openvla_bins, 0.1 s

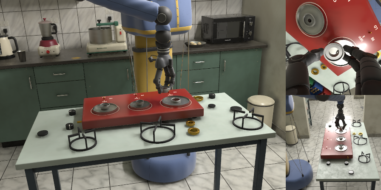R 109 -39 1494, 4 94 35, 58 -31 75, 54, tips 0 -39 176, 15 38 178, -15 38 178. Base. Camera 632, -5 -94 -34

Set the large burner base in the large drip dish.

139 130 130 128 128 128 66 128 128 128 128 128 128 128 128 128 128 128 128
